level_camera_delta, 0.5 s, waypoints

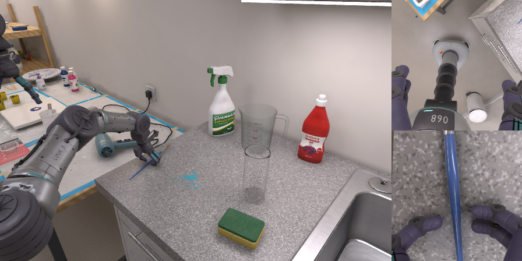R -168 526 734, 10 98 18, 88 0 -48, 24, tips 0 -18 84, 8 17 84, -8 17 84. L -425 230 580, 0 100 0, 100 0 2, 83, tips 0 50 96, 8 -49 97, -8 -49 97. Camera 525, -1 48 87, 100 3 0

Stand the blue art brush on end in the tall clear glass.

R500501499500500500490t500505500i500495500m500495501 L500500500
